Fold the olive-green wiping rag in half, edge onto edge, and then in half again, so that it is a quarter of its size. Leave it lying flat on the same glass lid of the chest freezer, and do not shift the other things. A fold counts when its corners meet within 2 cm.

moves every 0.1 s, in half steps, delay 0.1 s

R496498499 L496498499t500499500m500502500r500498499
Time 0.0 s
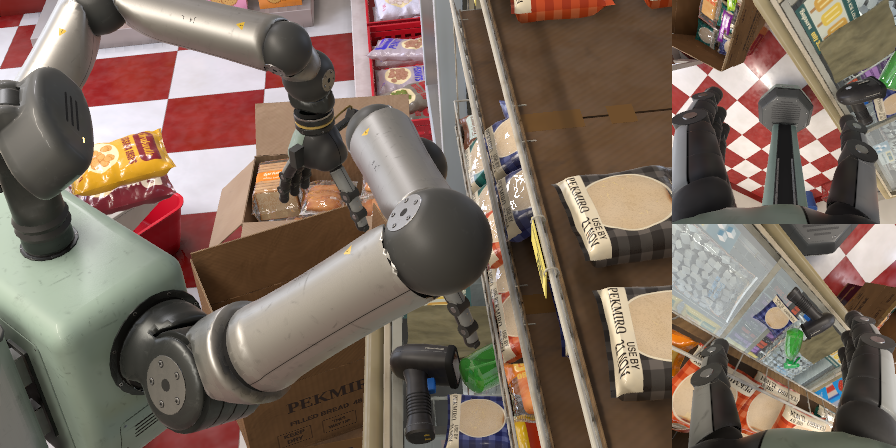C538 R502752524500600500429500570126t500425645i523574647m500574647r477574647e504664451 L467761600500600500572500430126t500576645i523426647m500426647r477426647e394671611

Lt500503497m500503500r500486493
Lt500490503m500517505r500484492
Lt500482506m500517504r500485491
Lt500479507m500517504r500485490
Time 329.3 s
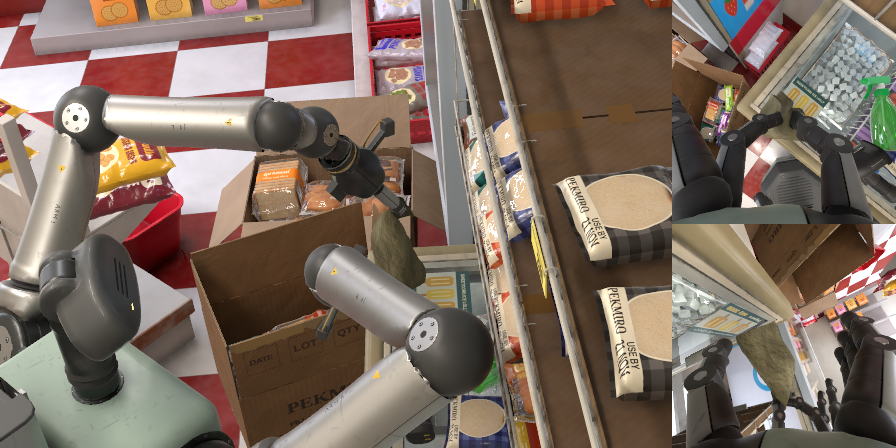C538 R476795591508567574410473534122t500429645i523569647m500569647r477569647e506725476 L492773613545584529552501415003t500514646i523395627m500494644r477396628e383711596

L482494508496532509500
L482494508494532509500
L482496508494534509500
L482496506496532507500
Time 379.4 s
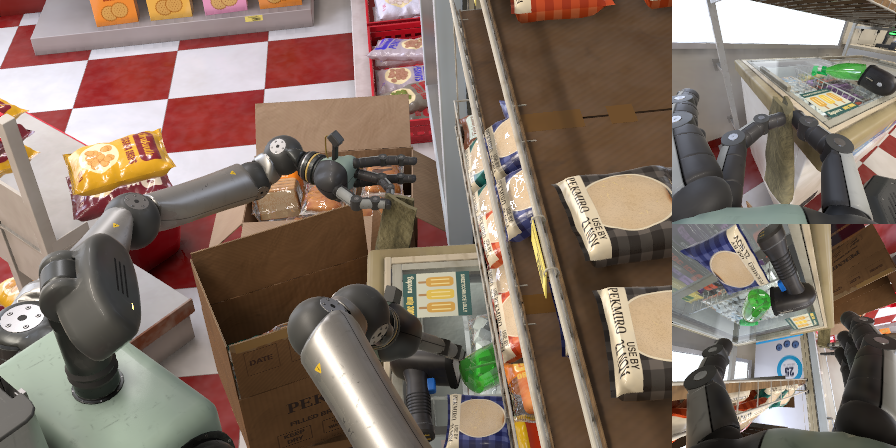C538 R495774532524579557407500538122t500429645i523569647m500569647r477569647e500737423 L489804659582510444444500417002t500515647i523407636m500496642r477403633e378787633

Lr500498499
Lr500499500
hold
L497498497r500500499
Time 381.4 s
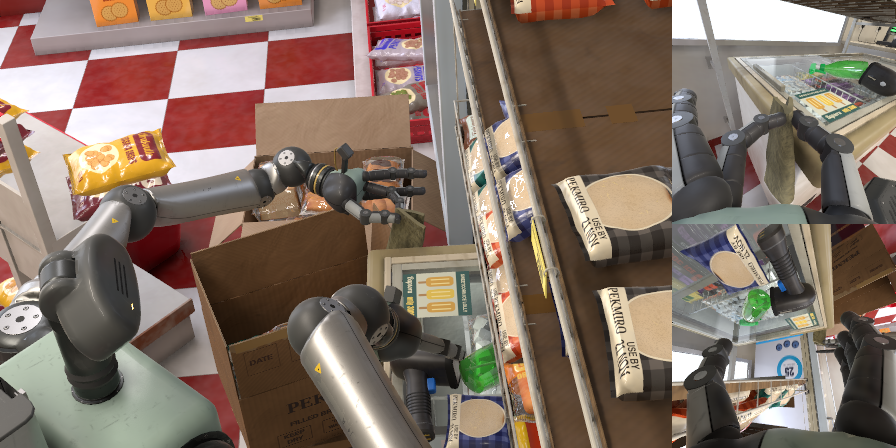C538 R495774532524579557407500538122t500429645i523569647m500569647r477569647e500737423 L493807650582511445444500417002t500515647i523406636m500496642r477401632e376782633

L526500465504490501500
L528500465504490501500
L529500463504492501500
L529500463504490501500
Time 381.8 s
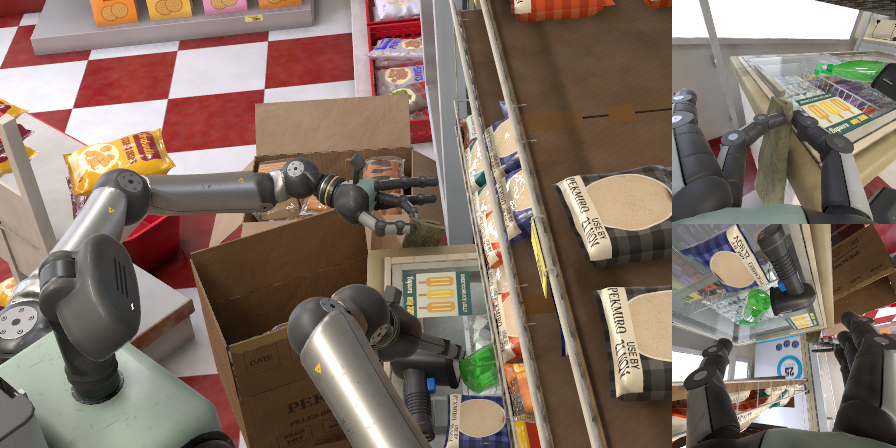C538 R495774532524579557407500538122t500429645i523569647m500569647r477569647e500737423 L500807643586514450450502414002t500515647i523406636m500495642r477401632e376774633

L527498463506488501500
L525498462506486501500
L525498462504484501500
L525498462504482499500
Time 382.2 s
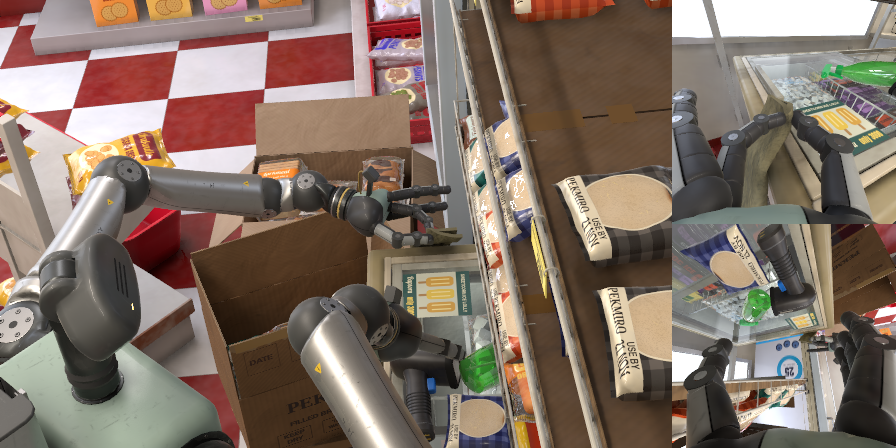C538 R495774532524579557407500538122t500429645i523569647m500569647r477569647e500737423 L506808635590516459458504410002t500515647i523406636m500495643r477401632e377766632

L522496464506482499500
L519498467506484501500
L514498474504488501500
hold
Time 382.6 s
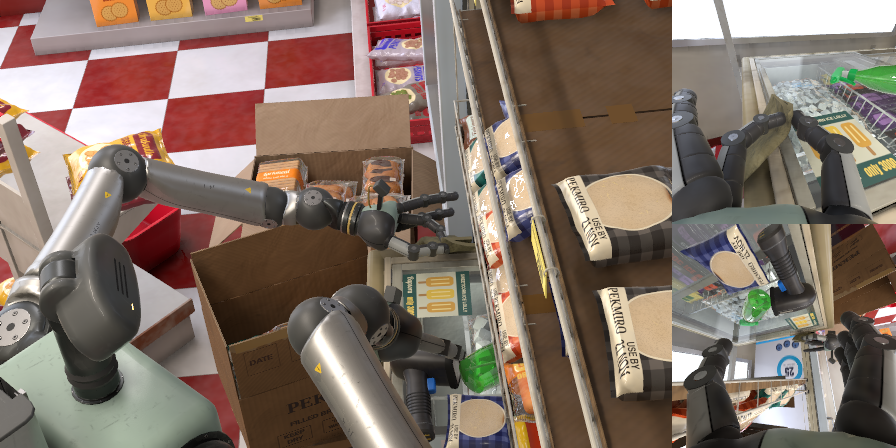C538 R495774532524579557407500538122t500429645i523569647m500569647r477569647e500737423 L511808629594517470468507405003t500515647i523406636m500495643r477401632e378760631

L498498498
L498498500
hold
hold
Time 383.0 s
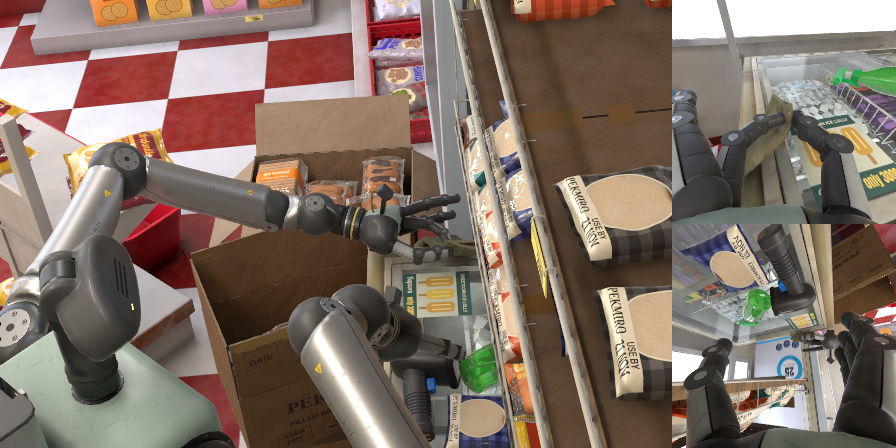C538 R495774532524579557407500538122t500429645i523569647m500569647r477569647e500737423 L513808626595517474472508404003t500515647i523406636m500495643r477401632e379759631

hold
hold
L500498492502496500500
L502498480504492501500
L507498469504488501500
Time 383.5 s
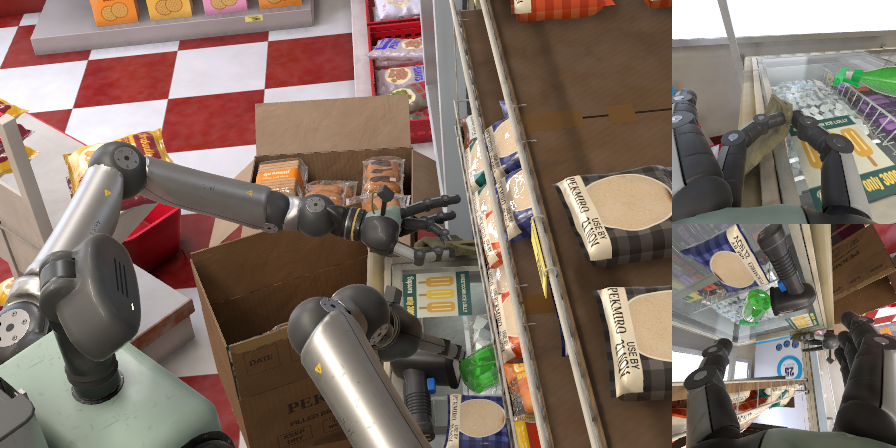C538 R495774532524579557407500538122t500429645i523569647m500569647r477569647e500737423 L513808625595518476474509404003t500515647i523406636m500495643r477401632e379759630

L508496463506484501500
L509496459506484501500
L507496457506484501500
L506500456508484502500
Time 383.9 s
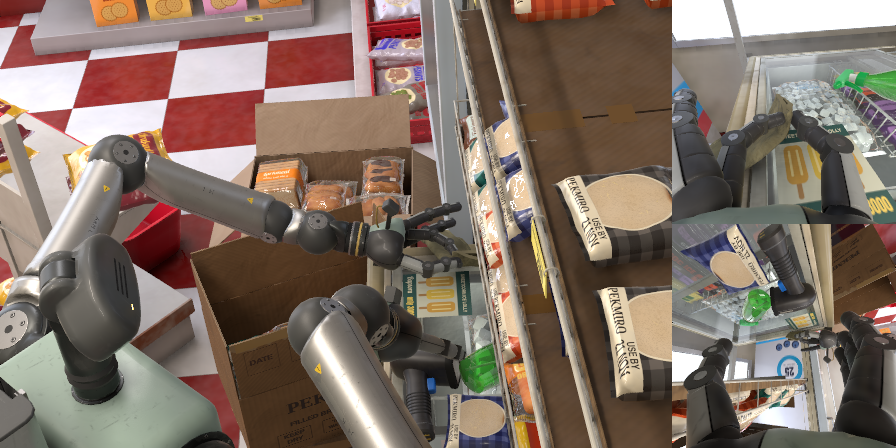C538 R495774532524579557407500538122t500429645i523569647m500569647r477569647e500737423 L515808618597519487484512402003t500515647i523406636m500495643r477401632e380754629

L503498458507486504500
L503496458505488503500
L501498459506488501500
L499500457506490501500e527480481
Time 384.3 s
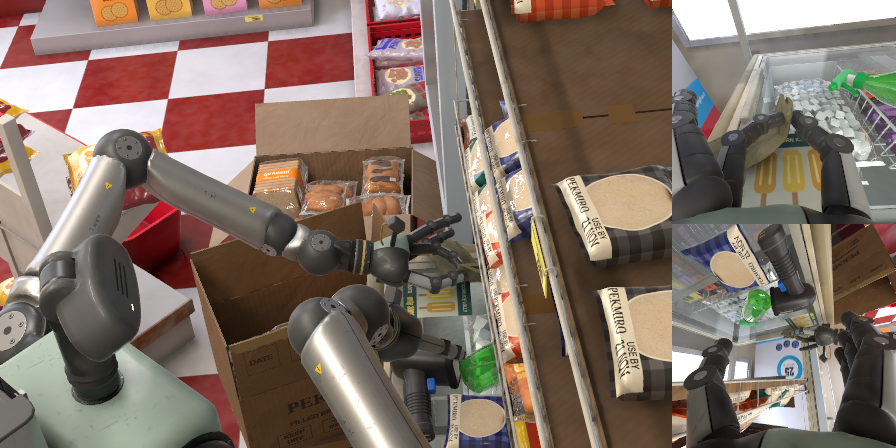C538 R495774532524579557407500538122t500429645i523569647m500569647r477569647e500737423 L517808609598522498494517402003t500515647i523406636m500495643r477401632e383750626

L501498457505492503500e527478479
L501498459507492504500
L498498461505490503500
L499496467504492501500
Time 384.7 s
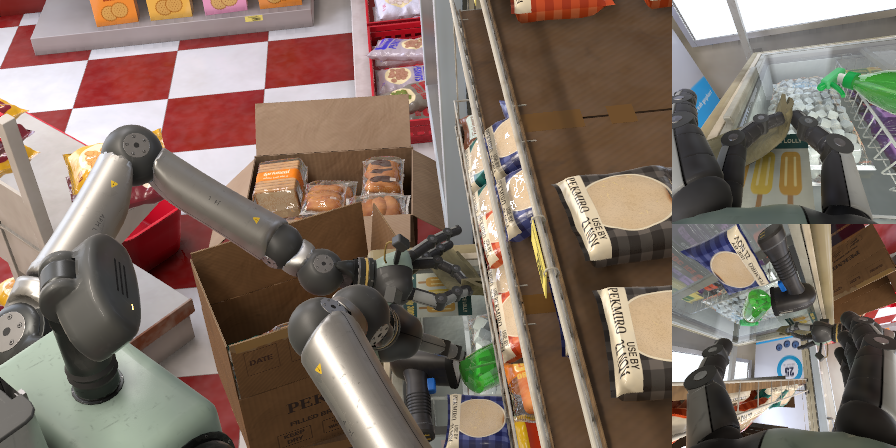C538 R495774532524579557407500538122t500429645i523569647m500569647r477569647e500737423 L517808600597524506500521402003t500515647i523406636m500494643r477401632e389746622

L499498475504494501500
L499498487
L497498495
hold
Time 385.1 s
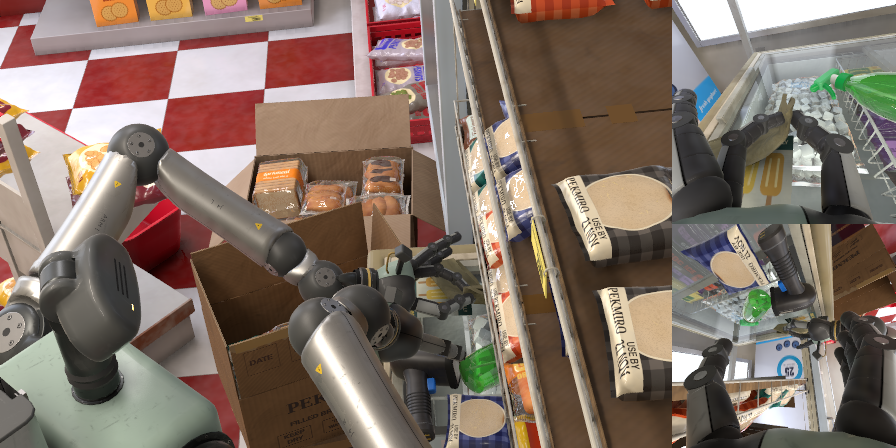C538 R495774532523579557407500538122t500429645i523569647m500569647r477569647e500737423 L517808595597524510504523403003t500515647i523406636m500494643r477401632e392744620

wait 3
L498498502
hold
L498500502
hold
L498498500
hold
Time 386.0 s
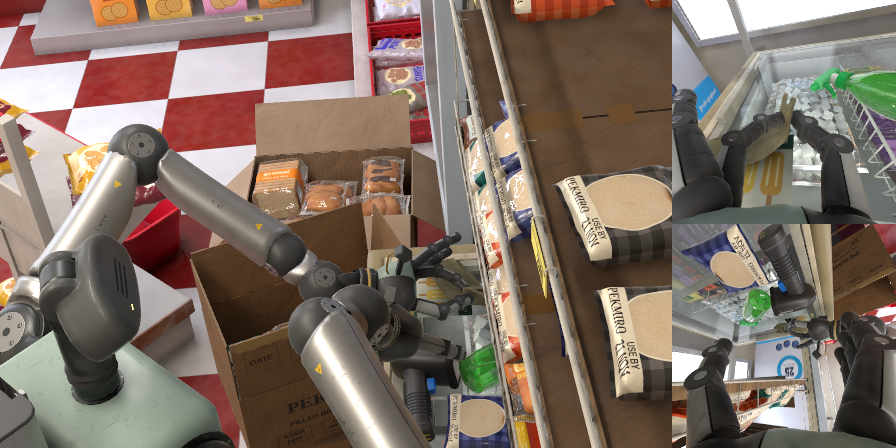C538 R495774532523579557407500538122t500429645i523569647m500569647r477569647e500737423 L518808596597524510504523403003t500515647i523406636m500494643r477401632e392745620

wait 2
Li500508505r500507505
hold
Lr500507505
Li500508504r500507505
Li500508504r500508505
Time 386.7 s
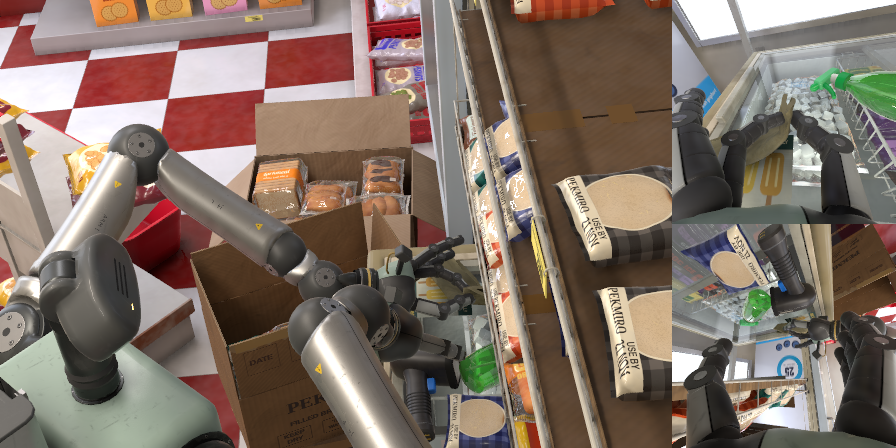C538 R495774532523579557407500538122t500429645i523569647m500569647r477569647e500737423 L518808596597524510504523403003t500515647i523413640m500494643r477407636e392744620

Li500508504r500508505
Li500508504r500508504
Li500508503r500508504
Li500508503r500508504
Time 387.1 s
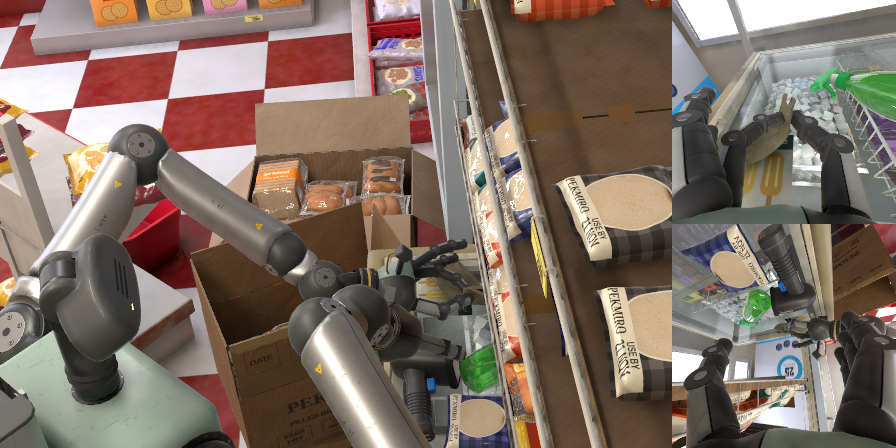C538 R495774532523579557407500538122t500429645i523569647m500569647r477569647e500737423 L518808596597524510504523403003t500515647i523421644m500494643r477415642e392744620

Li500508503r500508504
Li500508503r500508503
Li500508503r500508503
Li500508502r500508503
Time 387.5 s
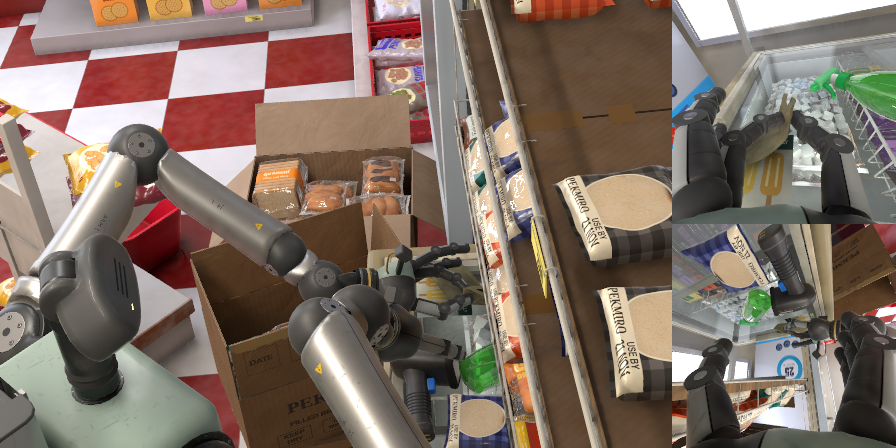C538 R495774532523579557407500538122t500429645i523569647m500569647r477569647e500737423 L518808596597524510504523403003t500515647i523430648m500494643r477424646e392744620

L499494496498498498500i500509502r500508503
L498488491497498497500i500509502r500508503
L498482489495496497500i500509502r500508502
L500478492491494496500i500509501r500509502
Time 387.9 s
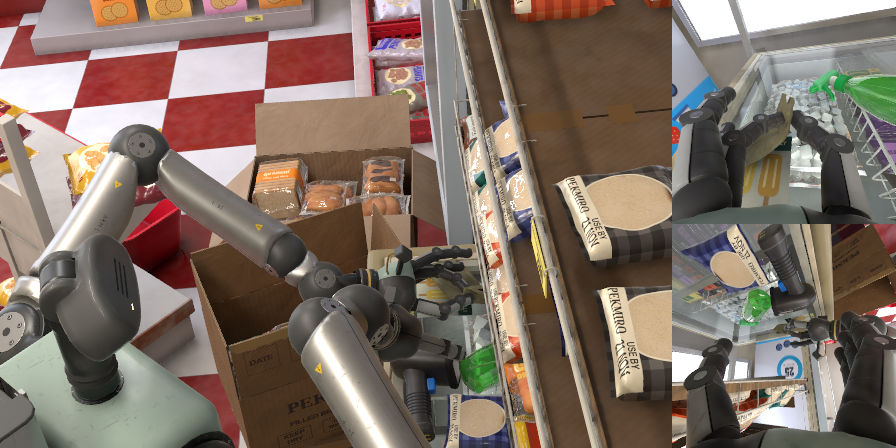C538 R495774532523579557407500538122t500429645i523569647m500569647r477569647e500737423 L518807595597524510505522403003t500515647i523440650m500494643r477433649e392744620

L500478492487494495500i500509501r500509502
L497478493484492497500i500509501r500509502
L497476493482492496500i500509501r500509501
L497476493482492496500i500509500r500509501
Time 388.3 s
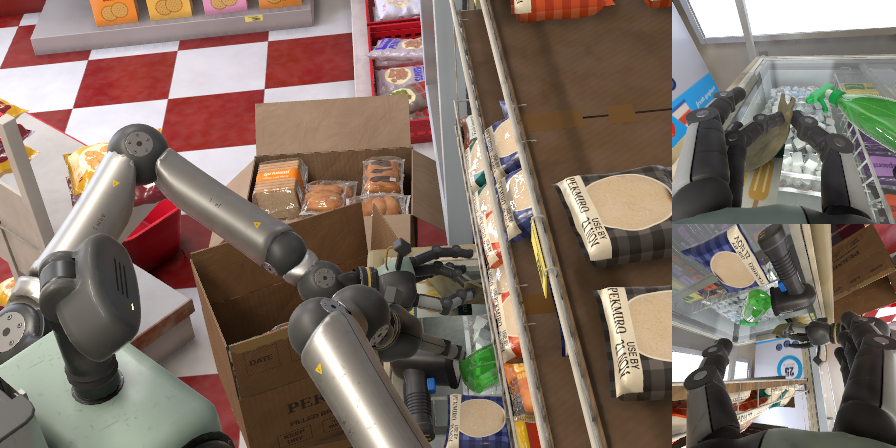C538 R495774532523579557407500538122t500429645i523569647m500569647r477569647e500737423 L518803593597522513510513401003t500515647i523450652m500494643r477443652e392744620

L497484497484492499500i500509500r500509501
L496492501484490499500i500509500r500509501
L496496501484490499500i500509500r500509500
L496498501484492500500i500508499r500509500
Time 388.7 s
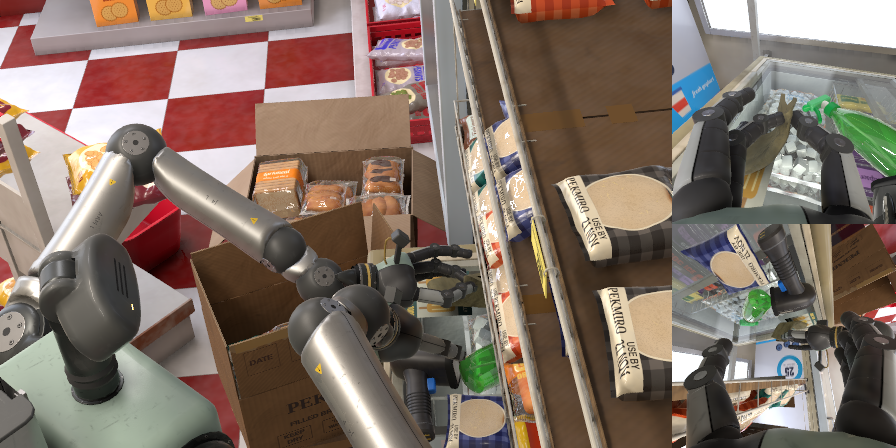C538 R495774532524579557407500538122t500429645i523569647m500569647r477569647e500737423 L518800592596522516517500401003t500515647i523460652m500494643r477453653e391745621

L496496501485492501500i500506499r500509500
L496498501485490501500i500505499r500509500
L496498499484490500500i500504499r500509499
L496496499484492500500i500504499r500509499
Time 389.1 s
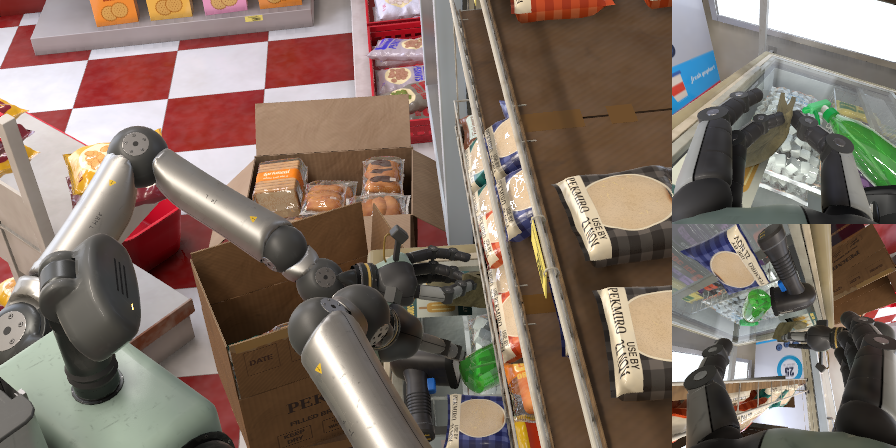C538 R495774532524579557407500538122t500429645i523569647m500569647r477569647e500737423 L517800593595524520523488403003t500515647i523468651m500494643r477463653e391746621

L494498501484492500500i500503499r500508499
L494498501484490500500i500503499r500508499
L496498501486490499500i500503499r500508499
L496498501486490499500
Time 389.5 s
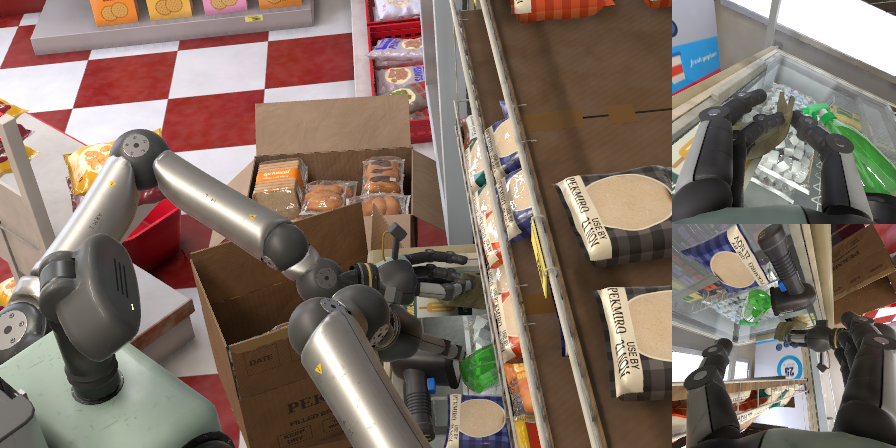C538 R495774532524579557407500538122t500429645i523569647m500569647r477569647e500737423 L517800593594527522528478407003t500515647i523472650m500494643r477472652e392748622

L496498501484492499500i500503499r500505499
L496498501484492500500r500503499
L496498501484490500500i500502499
L496498501484490499500i500502499r500502499
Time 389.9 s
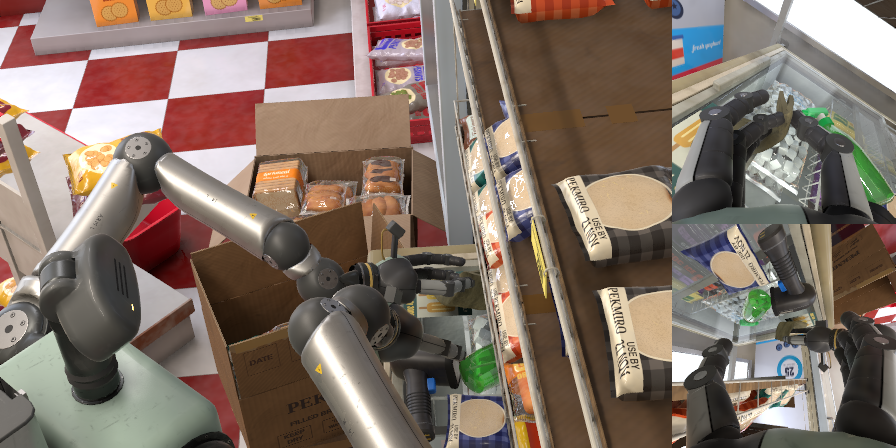C538 R495774532524579557407500538122t500429645i523569647m500569647r477569647e500737423 L516800593592530525535466413003t500515647i523475649m500494643r477479650e392750622

L495500503480488498500i500502499r500502499
L493502505476488497500i500502499
L493502505474486498500i500502499r500502499
L493502505474486498500r500502499
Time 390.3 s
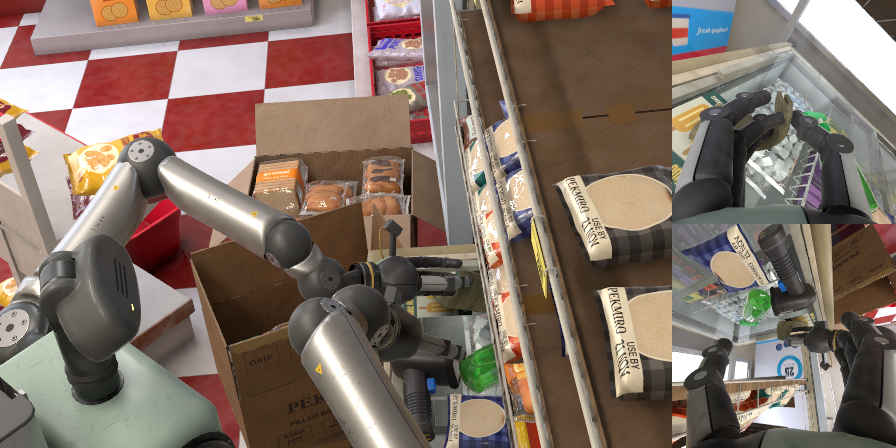C538 R495774532523579557407500538122t500429645i523569647m500569647r477569647e500737423 L516800594590532528541452422003t500515647i523477648m500494643r477481649e393753623

L493502503472486496500i500501499
L495502505472486496500r500502499
L495502505474486498500
L493502505474486498500r500502499
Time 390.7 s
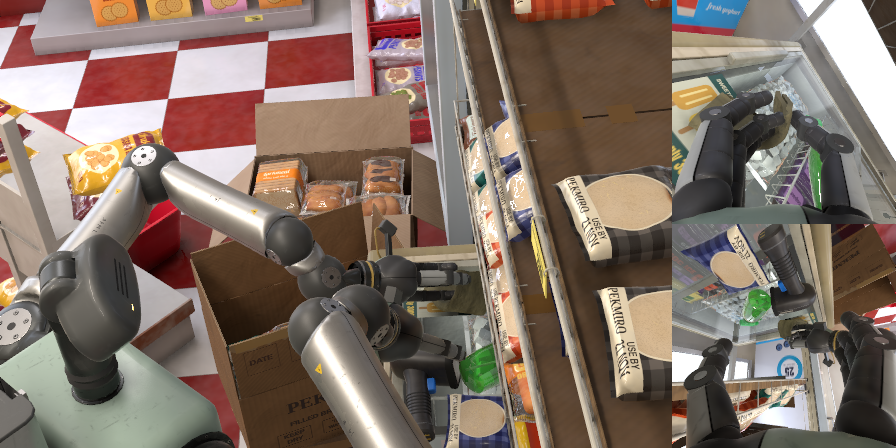C538 R495774532524579557407500538122t500429645i523569647m500569647r477569647e500737423 L515801595588536530547437439003t500515647i523479647m500494643r477483649e394757623

L493502505474484496500
L493502505474484496500r500501499e504510499
L495502505475486494500r500501499
L492504507475486494500
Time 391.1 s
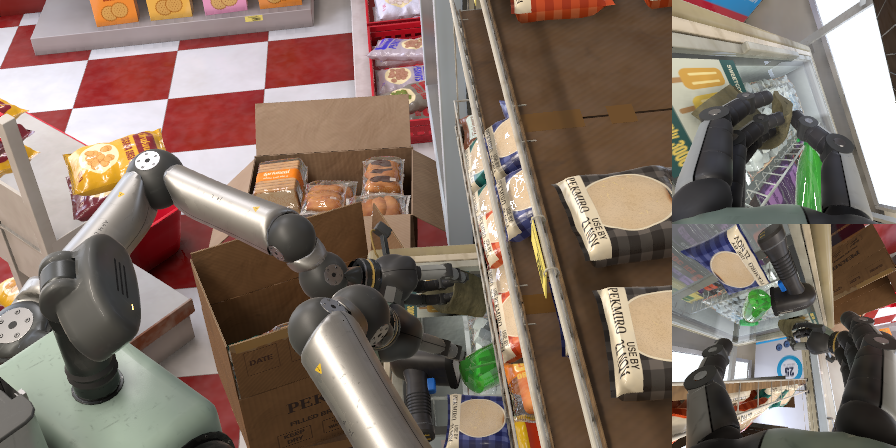C538 R495774532523579557407500538122t500429645i523569647m500569647r477569647e500737423 L514802596586540532551427455003t500515647i523479647m500494643r477485648e395760623

L492506507475484494500
L492504507475484494500
L493504505475486494500
L492504507475486494500
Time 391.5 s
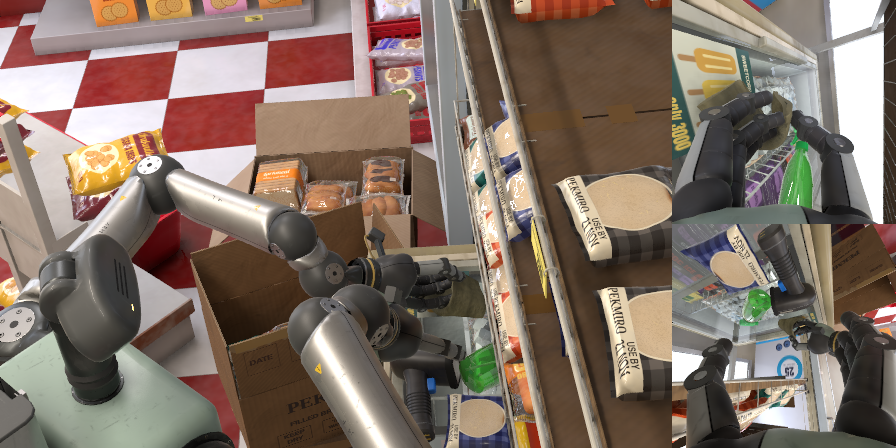C538 R495774532524579557407500538122t500429645i523569647m500569647r477569647e500737423 L513804597584543534551417479003t500515647i523479647m500494643r477485647e396763624

L490502508477486493500
L486502509479486493500
L480502508481486492500
L477500509486488491500
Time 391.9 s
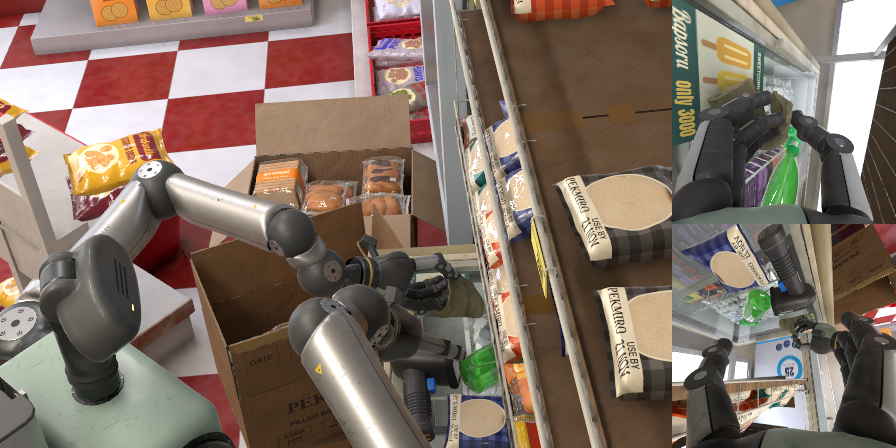C538 R495774532523579557407500538122t500429645i523569647m500569647r477569647e500737423 L511805599582545534548412500003t500515647i523479647m500494643r477485647e395766625

L477500509488490491500
L479500510488490491500
L480500508488490491500
L484500507491492494500
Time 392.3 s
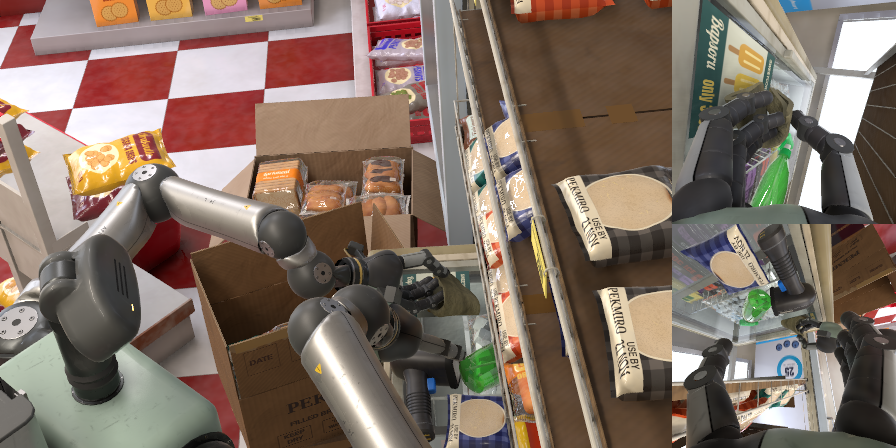C538 R495774532523579557407500538122t500429645i523569647m500569647r477569647e500737423 L506805601582543536542410513003t500515647i523479647m500494643r477485647e392769627

L491500502497496497500
hold
hold
hold
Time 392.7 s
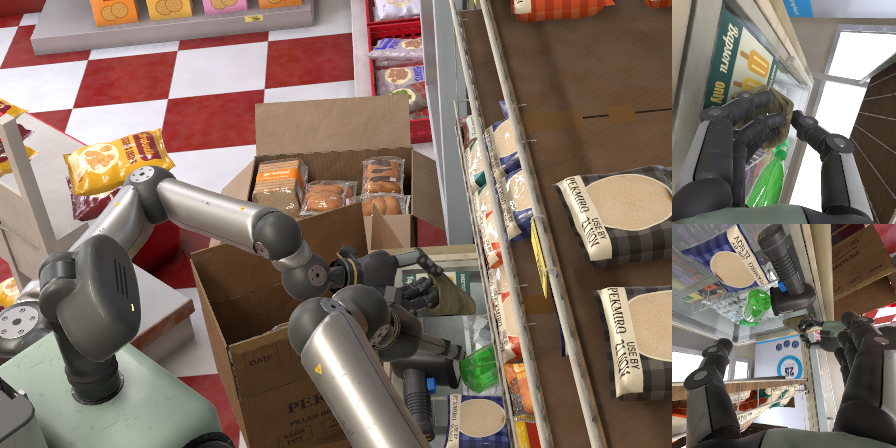C538 R495774532523579557407500538122t500429645i523569647m500569647r477569647e500737423 L505806602582542538539409518003t500515647i523479647m500494643r477485647e391770628

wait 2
L496500501498504502500
L493502503497506505500
L491502504496508507500
L491502502496510507500
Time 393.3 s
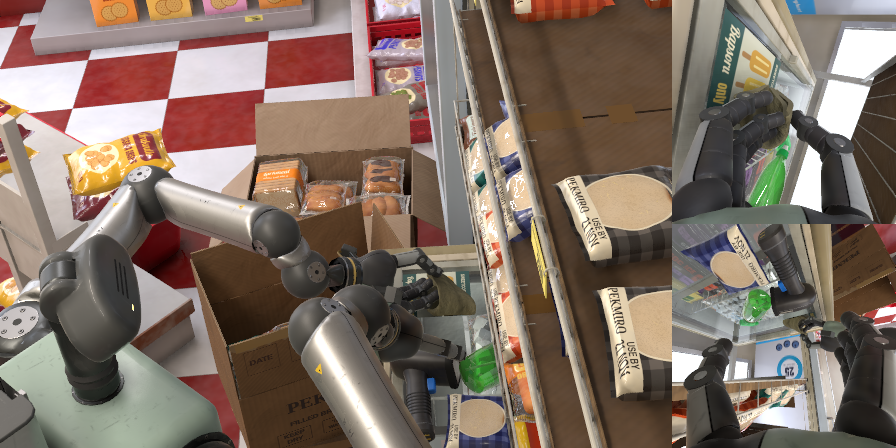C538 R495774532523579557407500538122t500429645i523569647m500569647r477569647e500737423 L504806602582545535541410518003t500515647i523479647m500494643r477485647e389770628

L493504503496510507500
L493504505496508507500
L493504503496508507500
L494504501498508508500
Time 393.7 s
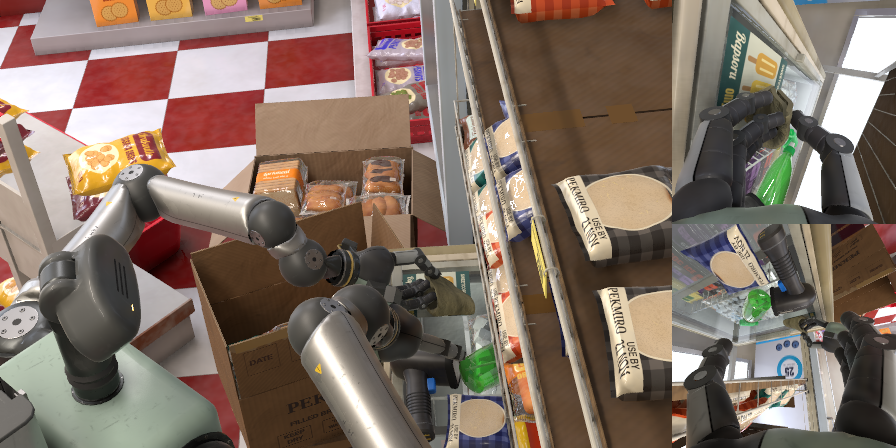C538 R495774532523579557407500538122t500429645i523569647m500569647r477569647e500737423 L503807603582550529547413517003t500515647i523479647m500494643r477485647e386770630

hold
L496498501
hold
hold
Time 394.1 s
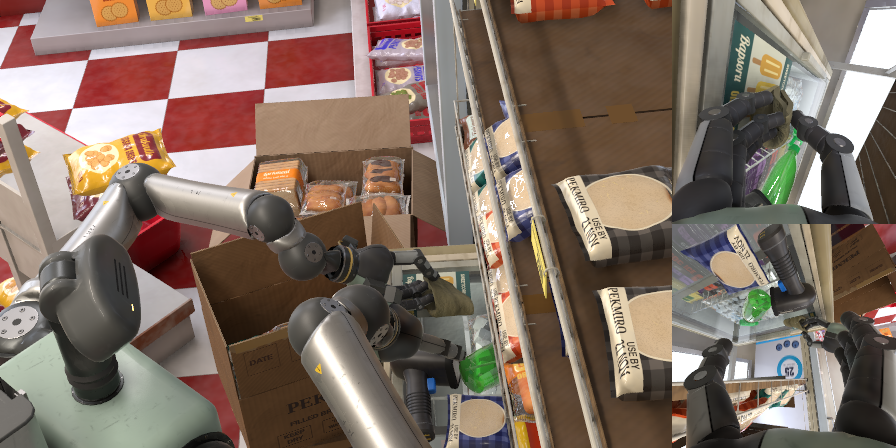C538 R495774532523579557407500538122t500429645i523569647m500569647r477569647e500737423 L503808603581553526551415516003t500515647i523479647m500494643r477485647e384770630

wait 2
Li500504501r500504500
Li500503501
Li500503501r500504500
Li500505500
Li500505499
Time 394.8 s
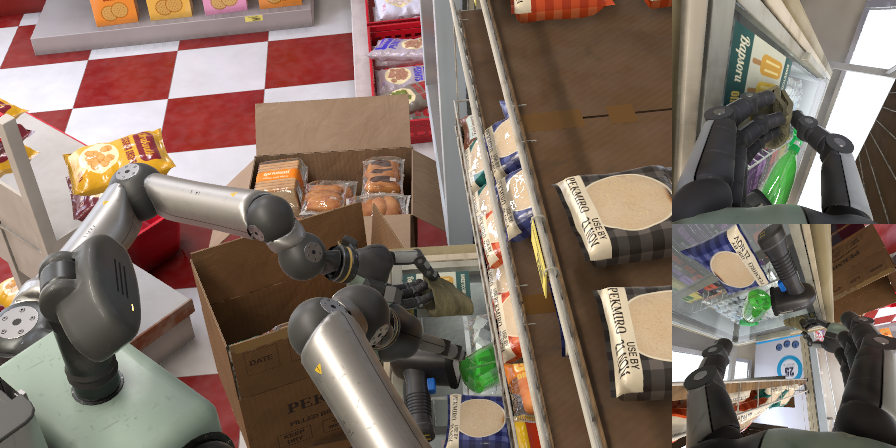C538 R495774532524579557407500538122t500429645i523569647m500569647r477569647e500737423 L503808603581553526551415516003t500515647i523482648m500494643r477489647e384770630

Li500506499r500501500
hold
hold
Li500502500
hold
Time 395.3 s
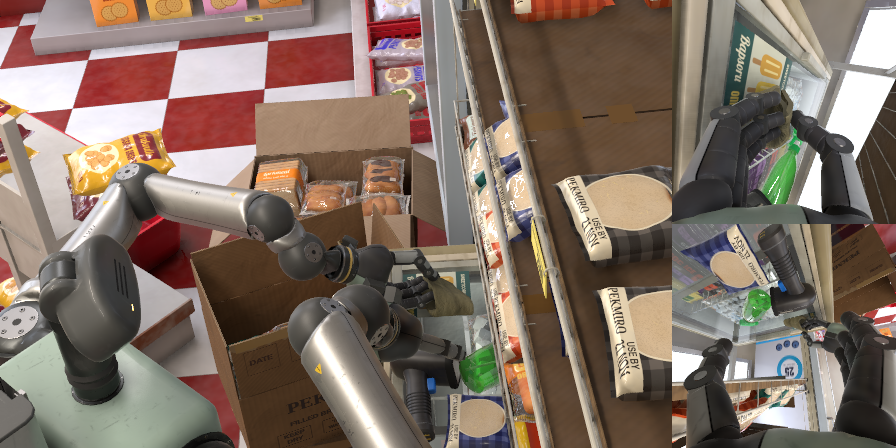C538 R495774532524579557407500538122t500429645i523569647m500569647r477569647e500737423 L503808603581553526551415516003t500515647i523488647m500494643r477490647e384770630

hold
L500496502500500498500
L502494502501502496500
L503494503501504494500
L505494503501504496500
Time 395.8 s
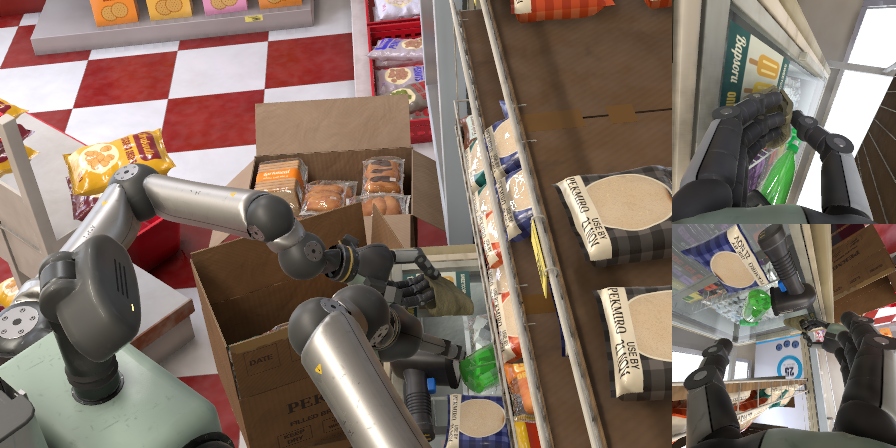C538 R495774532523579557407500538122t500429645i523569647m500569647r477569647e500737423 L503808604582552525550415516003t500515647i523489647m500494643r477490647e384771631

L505498503
L506502501500502502500e498496498
L502504500497502503500
L498504500499502504500
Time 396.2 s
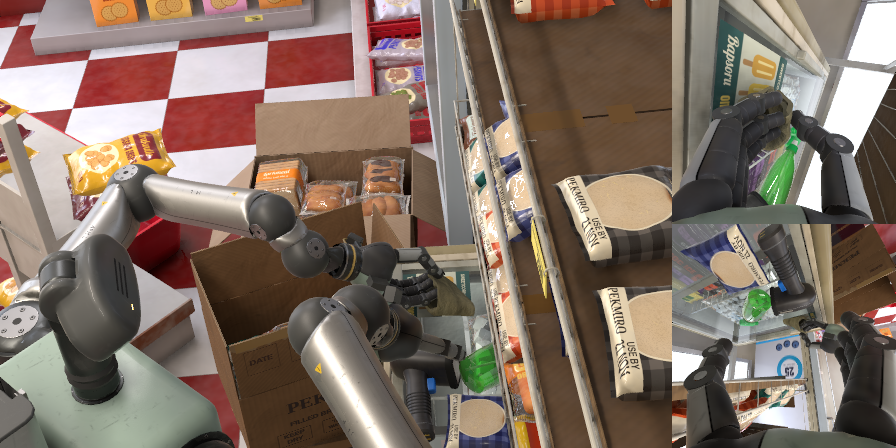C538 R495774532524579557407500538122t500429645i523569647m500569647r477569647e500737423 L505808604583551523549414514003t500515647i523489647m500494643r477490647e383771631

hold
hold
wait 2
L496498501499500504500
L494500501496502507500
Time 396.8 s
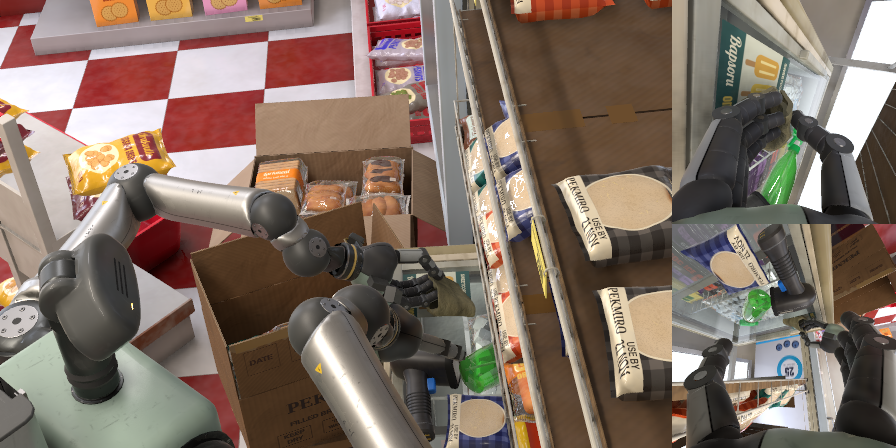C538 R495774532523579557407500538122t500429645i523569647m500569647r477569647e501737423 L505808604582553523551415514003t500515647i523489647m500494643r477490647e384771631

L494500499496502507500
L492502500498502508500
L492502500498502508500
L494502501498502508500
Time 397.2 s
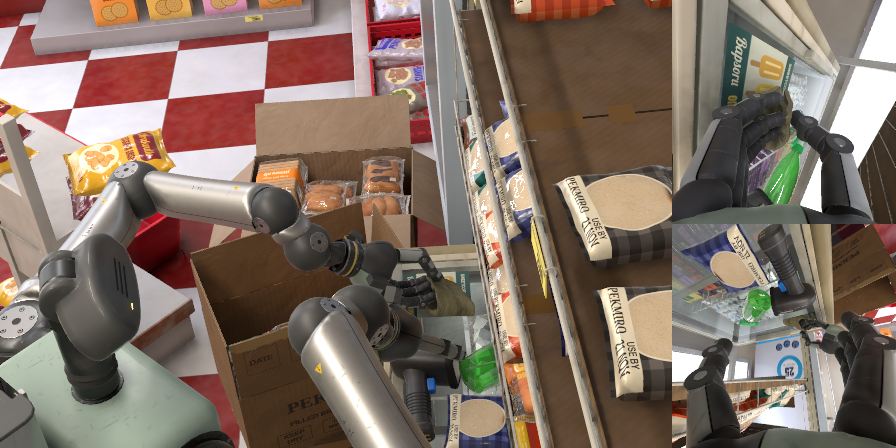C538 R495774532524579557407500538122t500429645i523569647m500569647r477569647e501737423 L504809604579558520556418515003t500515647i523489647m500494644r477490647e384769630

L494500499498502508500
L494498501498502508500
hold
L496498499
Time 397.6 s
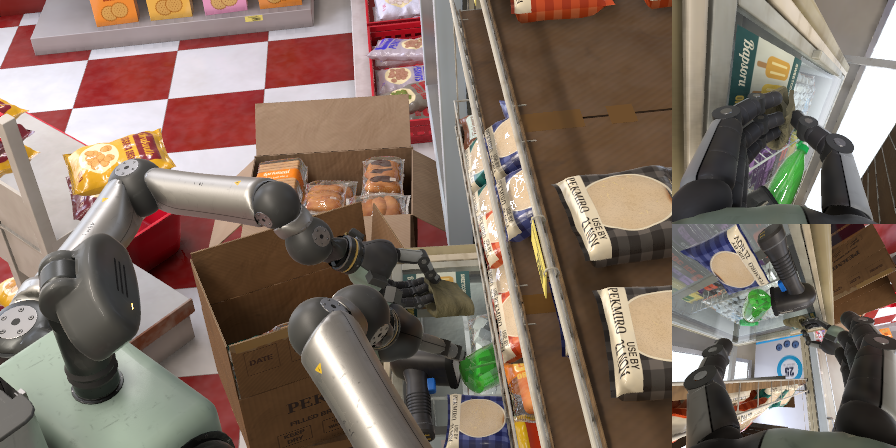C538 R495774532524579557407500538122t500429645i523569647m500569647r477569647e501737423 L503810604576563518561422515003t500515647i523489647m500494644r477490647e385767630

hold
hold
L498496500501500496500
L498494500502498490500
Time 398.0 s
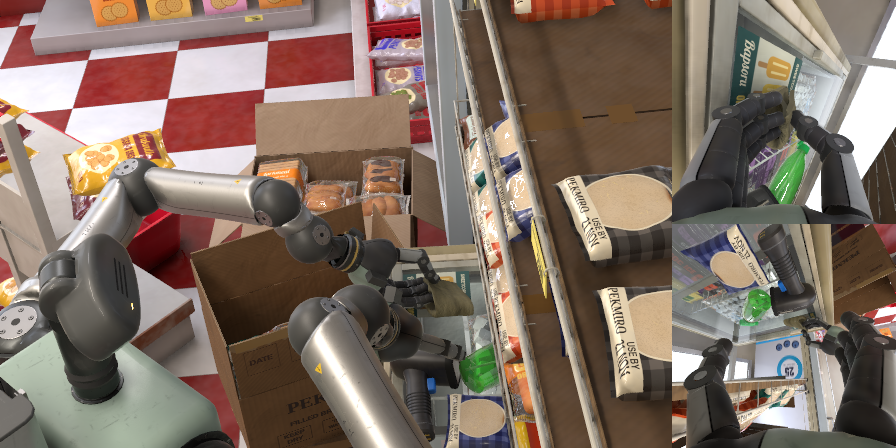C538 R495774532524579557407500538122t500429645i523569647m500569647r477569647e501737423 L503810604576563518561422515003t500515647i523489647m500494644r477490647e385767630

L500492500503498488500
L500492500503498488500
L500494500503498488500
L498494500503498488500
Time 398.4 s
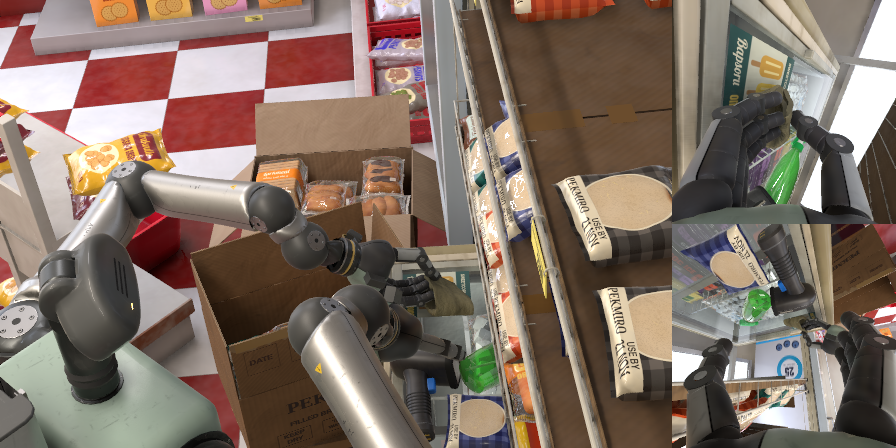C538 R495774532523579557407500538122t500429645i523569647m500569647r477569647e501737423 L503808604580556520554417514003t500515647i523489647m500494644r477490647e383769631

L498492500503498488500
L500492500503498488500
L500494500503498488500
L500496498502498490500
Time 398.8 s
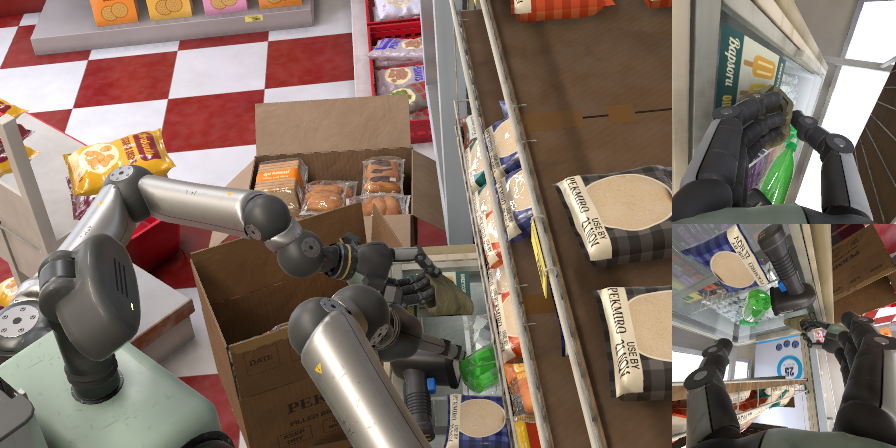C538 R495774532523579557407500538122t500429645i523569647m500569647r477569647e501737423 L504807604584549523547413514003t500515647i523489647m500494643r477490647e381772632

L500496500501500494500
hold
hold
hold
